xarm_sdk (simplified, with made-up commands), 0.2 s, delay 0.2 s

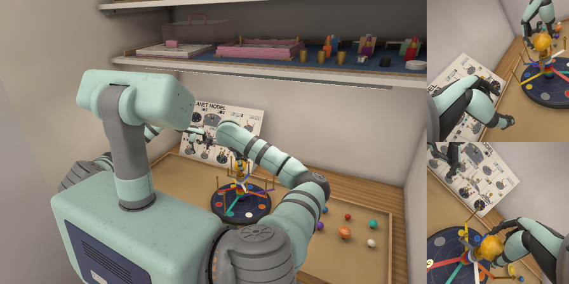R 505 40 198, 0 0 -100, 100 0 0, 18, tips -4 18 105, 29 59 106, 5 37 59. L 531 236 196, -8 -15 -98, -87 50 0, 32, tips 13 -9 105, 13 -69 105, 5 -36 63. Base. Camera -220 -345 737, 72 50 -48, 54 -84 -6
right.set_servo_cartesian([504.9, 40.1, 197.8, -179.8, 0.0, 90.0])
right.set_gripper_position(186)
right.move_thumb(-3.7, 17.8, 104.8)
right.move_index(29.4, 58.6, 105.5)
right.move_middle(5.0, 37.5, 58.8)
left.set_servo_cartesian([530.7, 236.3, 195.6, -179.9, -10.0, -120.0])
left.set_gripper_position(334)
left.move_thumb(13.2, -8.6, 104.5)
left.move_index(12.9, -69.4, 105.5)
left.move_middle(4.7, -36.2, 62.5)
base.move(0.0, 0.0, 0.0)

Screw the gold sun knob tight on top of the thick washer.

right.set_servo_cartesian([505.0, 40.1, 197.3, -179.8, 0.1, 90.0])
right.set_gripper_position(82)
right.move_thumb(10.3, 23.2, 103.9)
right.move_index(18.5, 53.4, 103.5)
right.move_middle(5.0, 37.5, 58.0)
left.set_servo_cartesian([530.9, 236.3, 195.5, -179.9, -10.0, -120.0])
left.move_thumb(13.2, -8.7, 104.5)
left.move_index(13.0, -69.5, 105.5)
left.move_middle(4.7, -36.2, 62.6)
base.move(-0.1, 0.0, 0.0)
